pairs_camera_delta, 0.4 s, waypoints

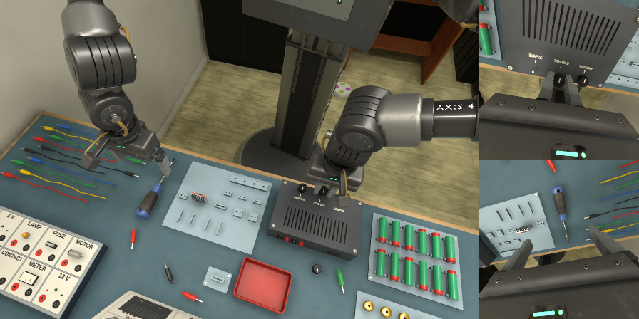R -227 11 653, 2 52 85, -95 -26 18, 110. L 209 77 684, 2 52 85, -95 -27 18, 21. Base. Camera 719, -2 -53 -85

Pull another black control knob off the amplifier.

R: position x=+0 y=+0 z=+0 | L: position x=-9 y=+8 z=-26 rotation rx=-0.2 ry=+0.1 rz=-0.1 grip=-21 | base forward=+0 left=+0 turn_left=+0.0
